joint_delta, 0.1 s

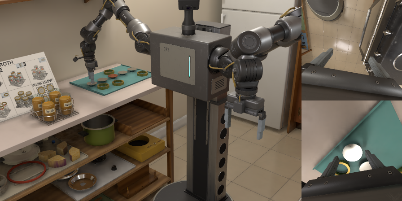R joints 23 124 -78 105 -35 18 -68, 127 -714 53, 0 0 -100, -45 -89 0, 80. L joints -10 126 11 117 -72 30 128, 375 510 228, 0 0 -100, 0 100 0, 110. Torso joints 689. Base. Camera 1330 1070 801, -63 -67 -39, -71 70 -4

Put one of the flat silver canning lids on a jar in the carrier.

R503482486492510487499500 B500500500
